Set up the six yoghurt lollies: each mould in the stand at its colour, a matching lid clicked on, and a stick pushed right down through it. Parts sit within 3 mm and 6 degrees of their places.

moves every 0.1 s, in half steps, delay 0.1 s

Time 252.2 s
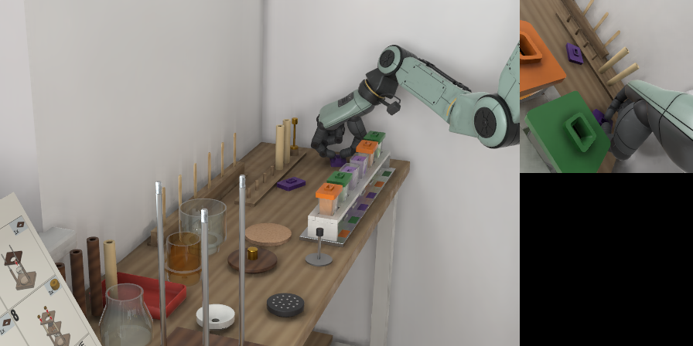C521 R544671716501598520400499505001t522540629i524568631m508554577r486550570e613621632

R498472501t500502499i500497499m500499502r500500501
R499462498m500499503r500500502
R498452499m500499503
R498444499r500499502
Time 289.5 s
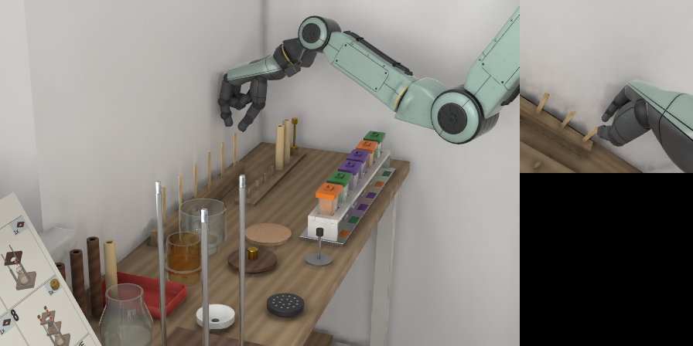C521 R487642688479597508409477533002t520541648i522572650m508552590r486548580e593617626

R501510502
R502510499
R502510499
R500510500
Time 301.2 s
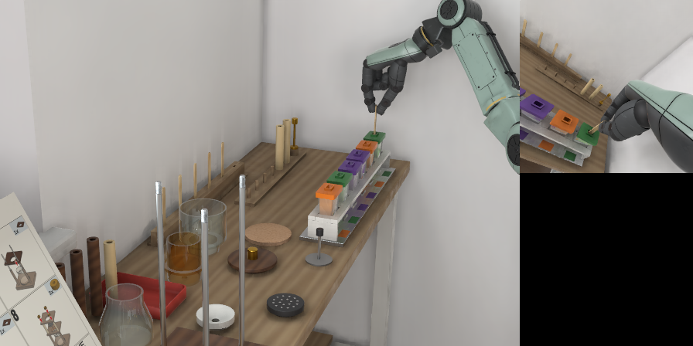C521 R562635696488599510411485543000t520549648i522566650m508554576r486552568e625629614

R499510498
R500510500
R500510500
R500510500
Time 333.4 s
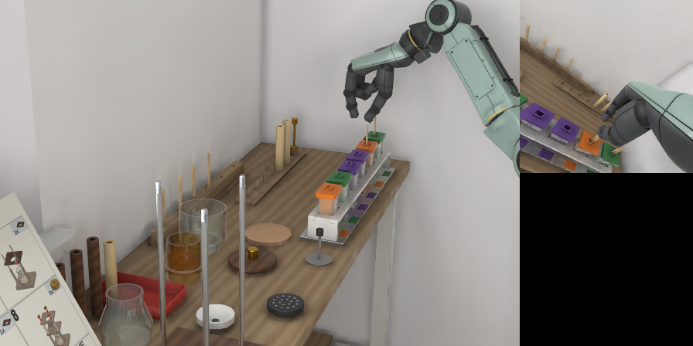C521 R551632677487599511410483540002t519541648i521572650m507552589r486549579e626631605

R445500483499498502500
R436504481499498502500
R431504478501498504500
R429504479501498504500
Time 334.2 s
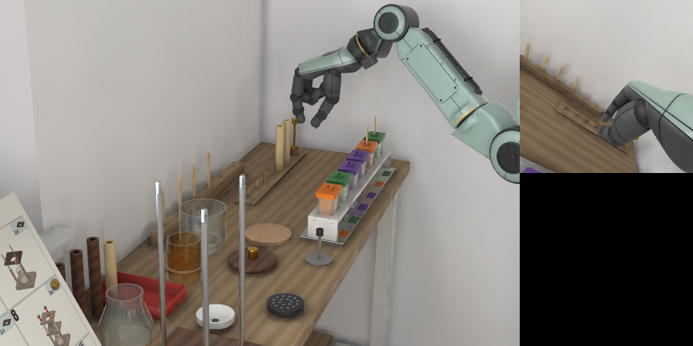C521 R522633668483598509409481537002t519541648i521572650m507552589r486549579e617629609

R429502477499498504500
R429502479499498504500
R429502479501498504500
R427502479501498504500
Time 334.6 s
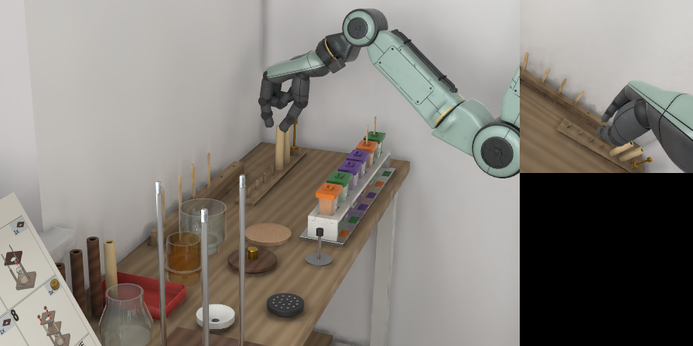C521 R504634663481598509409479536002t519541648i521572650m507552589r486549579e607626611

R429504479499496504500
R432504480
R435508483501498504500
R438516487
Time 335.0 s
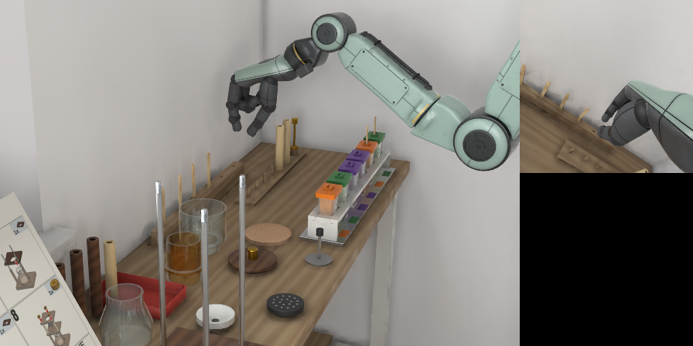C521 R490635658480598508409478534002t519541648i521572650m507552589r486549579e600624612

R442520488
R452522491
R462522497
R473518500
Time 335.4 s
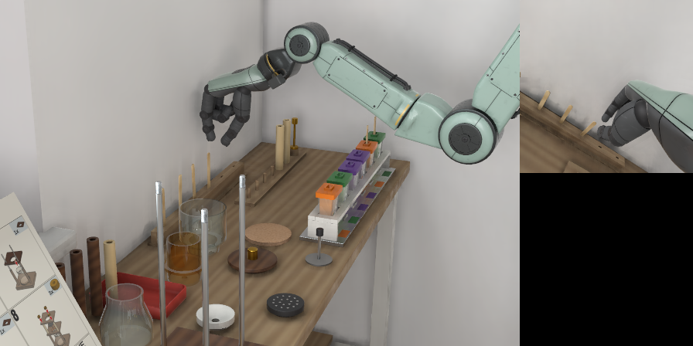C521 R477640656479597509409477534002t519541648i521572650m507552589r486549579e592620612

R483512499
hold
hold
hold
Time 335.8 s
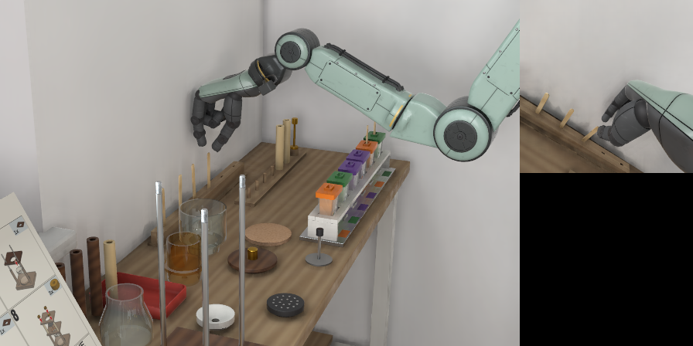C521 R475642656479597509409477534002t519541648i521572650m507552589r486549579e591620612

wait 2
R500502500
R500506500
R500510500
R500510500
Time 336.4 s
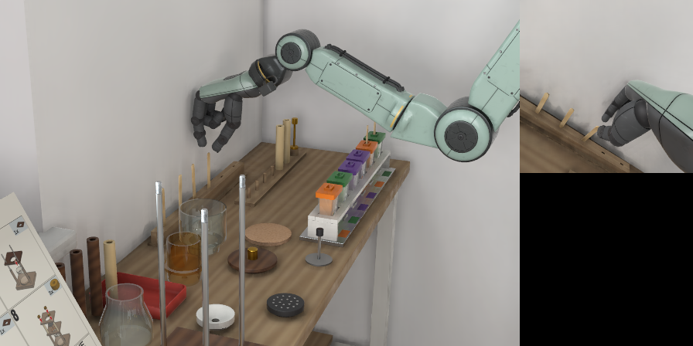C521 R475642656478597509409477534002t519541648i521572650m507552589r486549579e591620612

R500510500
R500512500
R500512500
R501510502
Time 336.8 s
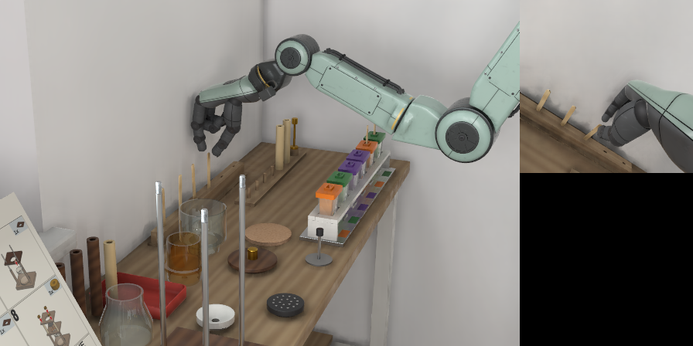C521 R475645656479597509409477534002t519541648i521572650m507552589r486549579e591620612

R502510501
R502512499
R500512500
R500510500
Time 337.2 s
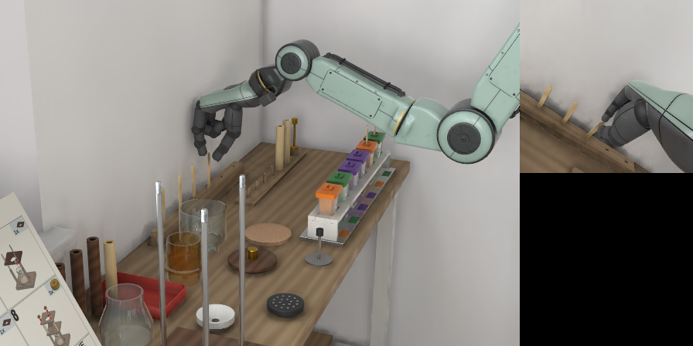C521 R475647656479597509409477534002t519541648i521572650m507552589r486549579e592621612

R500508500
hold
R500502500
hold
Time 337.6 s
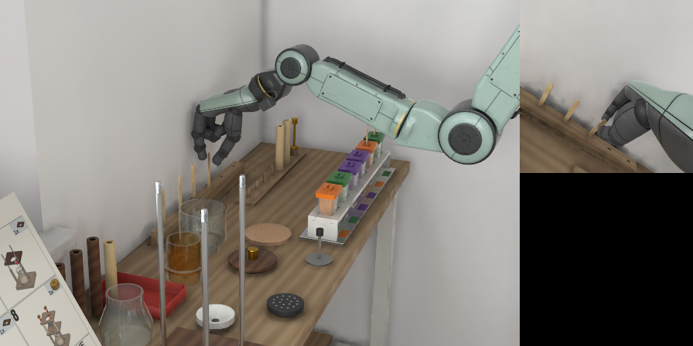C521 R475649656478597509409477534002t519541648i521572650m507552589r486549579e592621612

hold
Rt500501500i500497500
Rt500504500i500494500
hold
Rt500504500i501493500
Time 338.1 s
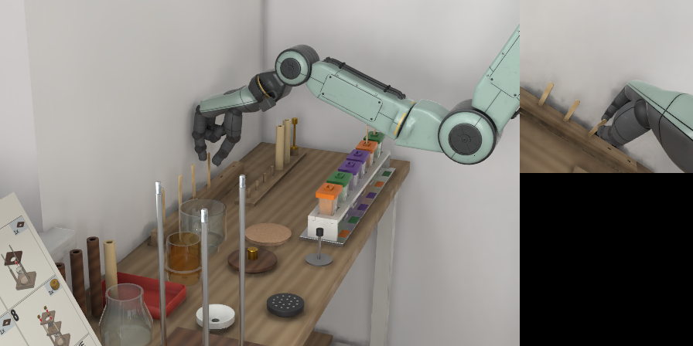C521 R475649656478597509409477534000t519543648i522568651m507552589r486549579e592621612

Rt500504500
Rt500504500
Rt500501500i500497499
Rt501506498i502491497m500500498r500500499
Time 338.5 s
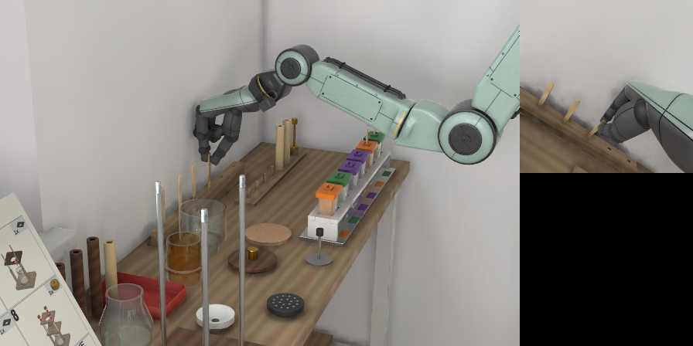C521 R475649656478597509409477534000t519546649i522564651m507552589r486549579e592621612

Rt501511496i502486495m501500496r500500496
Rt502515494i503484494
Rm500500496r500500496
Rm500500496r500500497
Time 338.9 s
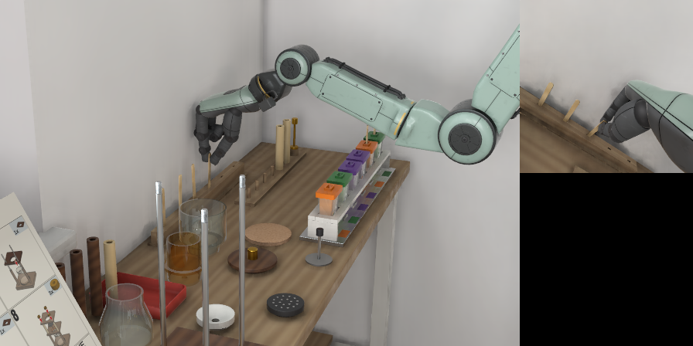C521 R475649656479597509409477534000t520547648i523562650m508552586r486549576e592621612

Rm500500496r500500497
Rm500500496r500501497
hold
Rm500500496r500501497
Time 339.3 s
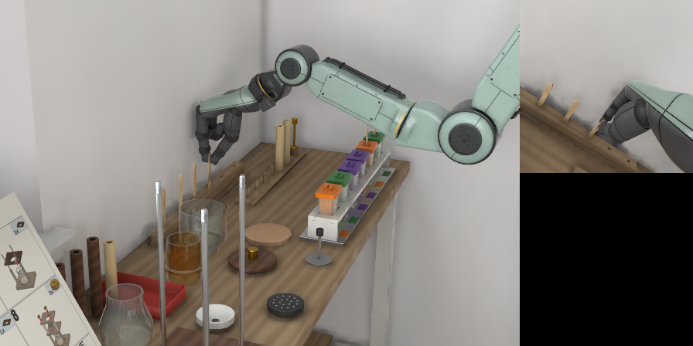C521 R475649656478597509409477534000t520547648i523562650m508552581r486549572e592621612

R500498500
R500494500m500501497r500501497
R500490500
R502486499
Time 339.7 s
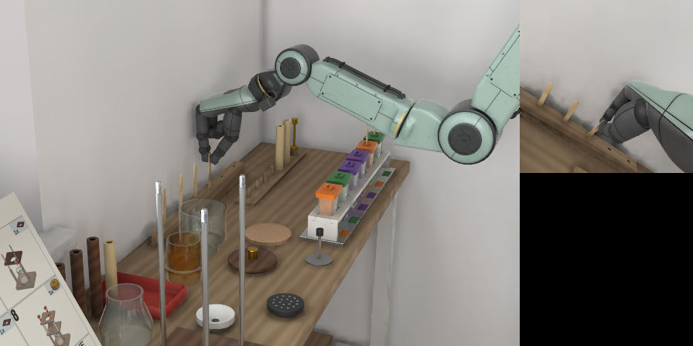C521 R475649656479597509409477534000t520547648i523562650m508553577r486550569e592621612

R502484499m500501499r500501499
R500480500
R500476500
R500474500
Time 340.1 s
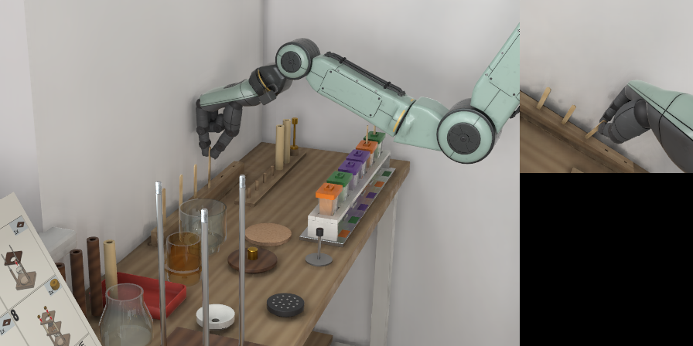C521 R475645656478597509409477534000t520547648i523562650m508554576r486551568e592621612

R500472500
R504468499
R510462497
R516454497
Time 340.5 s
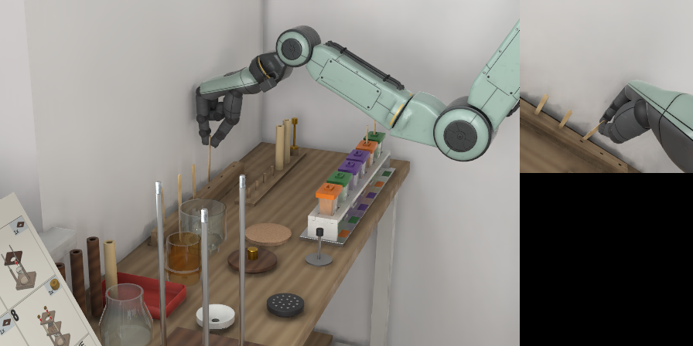C521 R475639656478597509409477534000t520547648i523562650m508554576r486551567e590620612

R520448498499500498500
R526446497499504496500
R532450497498506494500
R537460498500508492500
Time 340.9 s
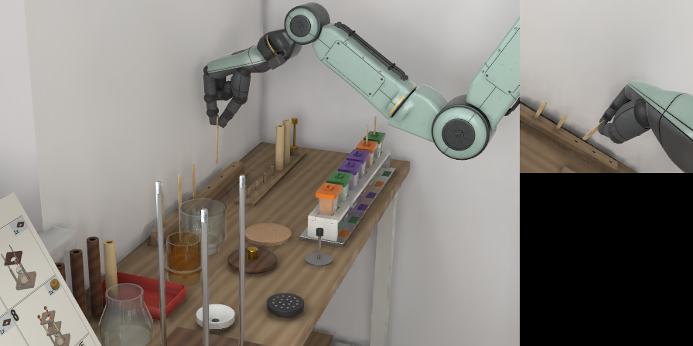C521 R481626655480598509409478536000t520547648i523562650m508554576r486551567e590619613

R541466499499510490500
R550472500499508490500
R555480503498506492500t503514495
R562488507499504496500
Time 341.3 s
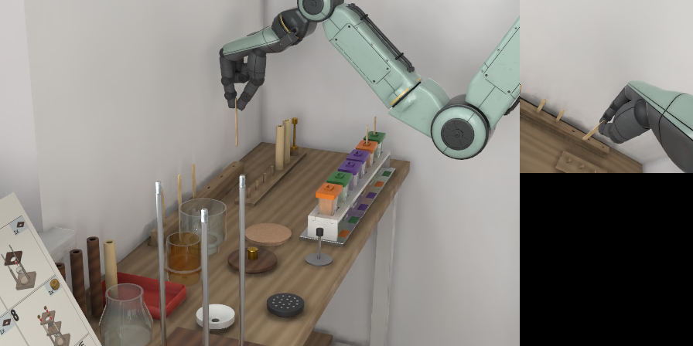C521 R490620655485598510410483541000t520547648i523562650m508554576r486551567e590619613

R567494510
R569498509
R568500512
R567502514
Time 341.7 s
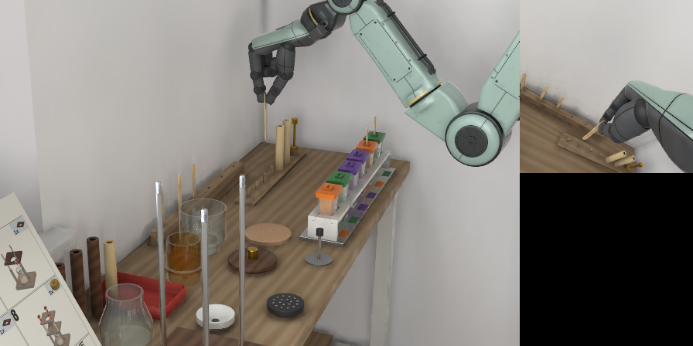C521 R504618657486599510411483542000t520547648i523562650m508554576r486551567e597623613

R567502514
R568502512
R568500512
R568500512
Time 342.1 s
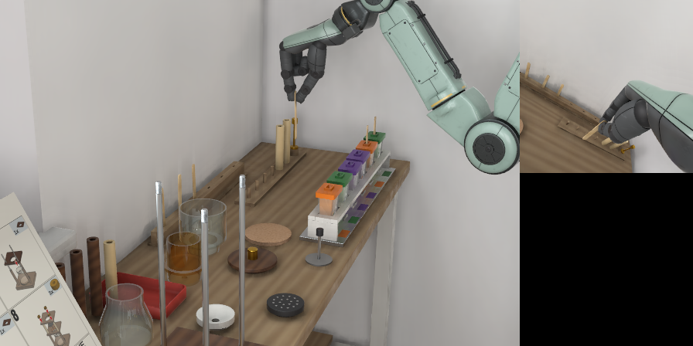C521 R519618660486599510411483542000t520547648i523562650m508554576r486551567e606626612

R567502510
R565502510
R566500512
R563502511
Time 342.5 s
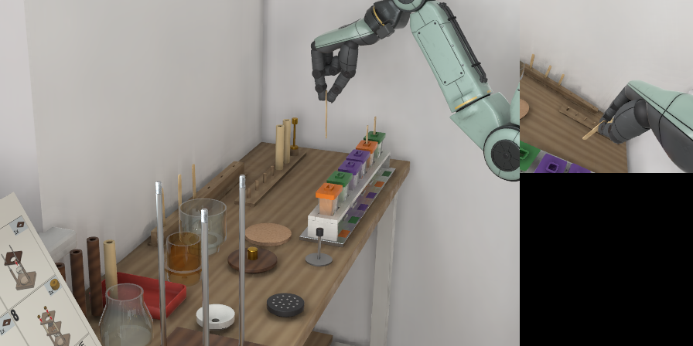C521 R536618663486599510411483542000t520547648i523562650m508554576r486551567e617629609

R558508506
R547512503
R535514500t504514495
R524516497
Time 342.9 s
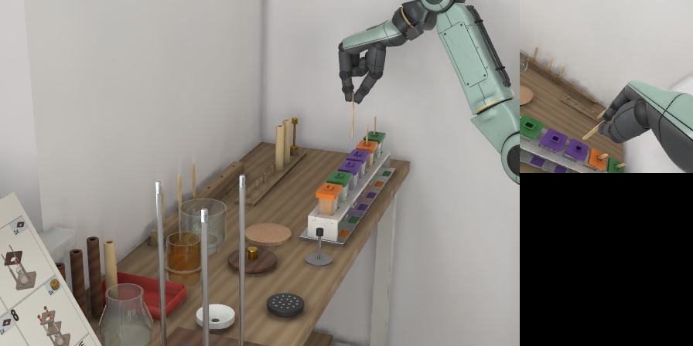C521 R547619664487599510411484542000t520547648i523562650m508554576r486551567e622630606

R513514496499500498500
hold
hold
hold
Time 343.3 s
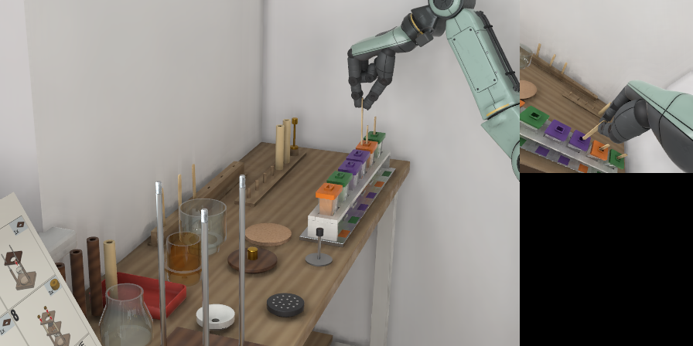C521 R551622664487599510411484542000t520547648i523562650m508554576r486551567e625631603

hold
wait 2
R501502502501500502500
R501506502501500504500
R499506502501500504500
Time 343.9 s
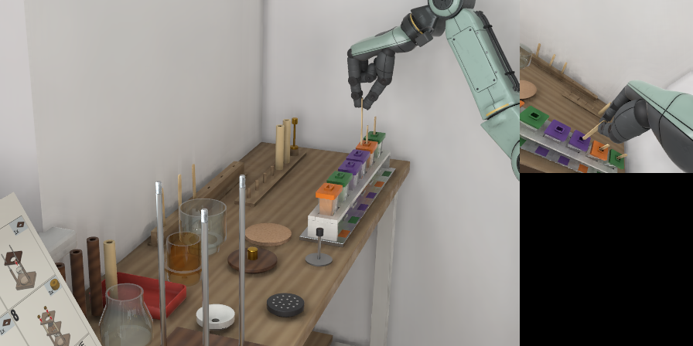C521 R550622664486599510411484542000t520547648i523562650m508554576r486551567e626631603

R499504502501500504500
R501506502501500504500
R501508502501500504500
R500510500
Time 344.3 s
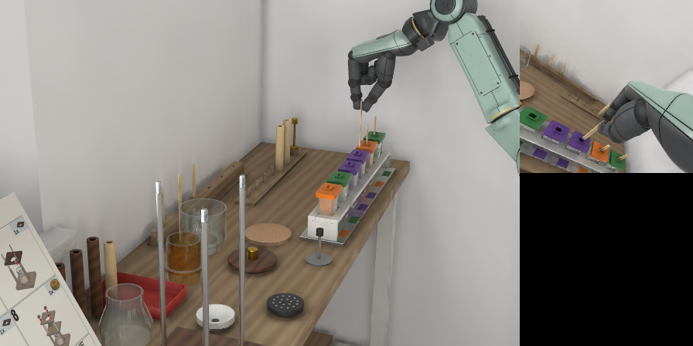C521 R550624664484598510411481542000t520547648i523562650m508554576r486551567e628631601

R500510500
R500510500
R500510500
R500510500
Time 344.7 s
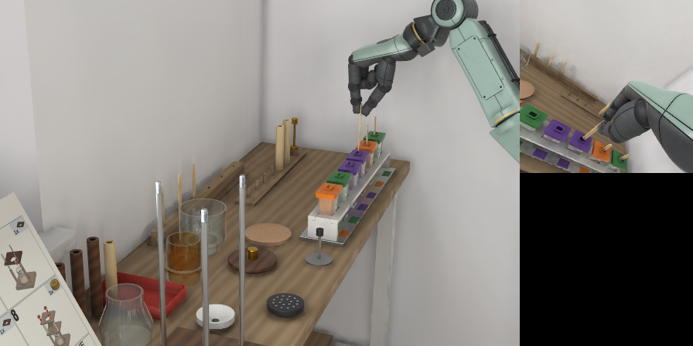C521 R550626664483598510411480542000t520547648i523562650m508554576r486551567e629631599

R500510500
R500512500
R500512500
R500510500
